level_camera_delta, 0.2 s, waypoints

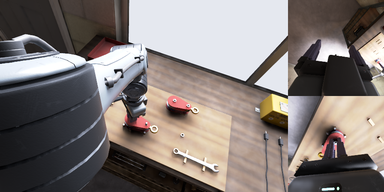R 4 554 291, 0 100 0, -46 -1 89, 12. L -654 283 581, 0 100 0, 100 0 5, 94. Camera 632, 7 82 57, 100 -9 0

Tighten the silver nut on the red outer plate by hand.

R500500500500500500509 L501500500500499500500
